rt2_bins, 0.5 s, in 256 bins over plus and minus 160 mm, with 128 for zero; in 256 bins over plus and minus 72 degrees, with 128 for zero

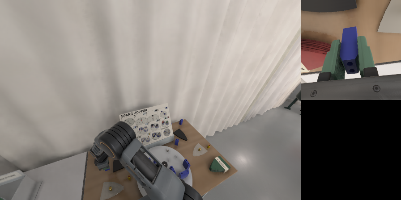R 451 281 896, 0 0 -100, -100 4 0, 22. Base. Camera 22 132 1643, 78 -33 -54, -39 -92 0

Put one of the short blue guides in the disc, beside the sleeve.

0 106 78 146 128 128 165 223 128 128 128
